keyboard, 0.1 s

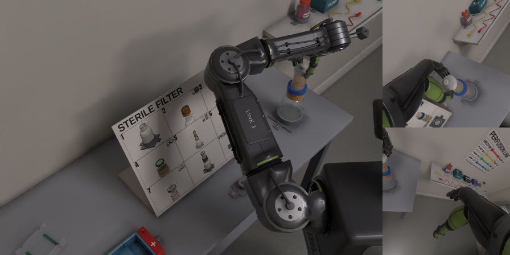R 625 680 879, -1 100 0, -29 0 96, 96, tips 15 -12 123, 21 106 124, 4 106 125, -13 107 122, -28 104 102. L 328 768 880, 0 100 2, 30 2 -95, 41, tips 15 -18 124, 24 -75 125, 6 -74 125, -10 -43 56, -22 -41 51. Base. Camera 1792, 0 76 65, 100 0 0

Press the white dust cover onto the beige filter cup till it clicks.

L> r1 x15
